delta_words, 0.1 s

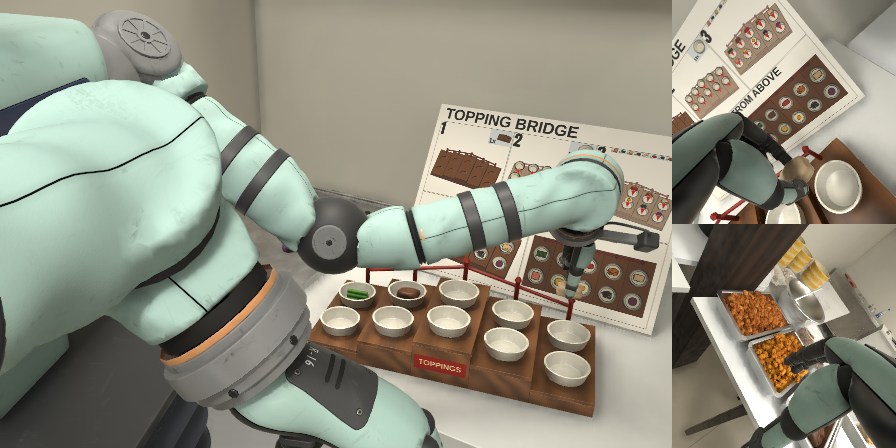R 13 273 221, 0 100 0, 98 0 -19, 81, tips 13 -10 103, 18 89 104, 3 89 105. L 320 442 741, -1 100 1, -34 1 -94, 9, tips 13 -24 105, 13 -54 105, 6 -37 59. Base. Camera 557, 0 43 90, 100 0 0

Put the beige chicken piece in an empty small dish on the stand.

R right 0 L right 5 down 24 near 5 tipnear 1 cw 1 tipright 1 close 4t500497500i500502499m500500500 B500500500
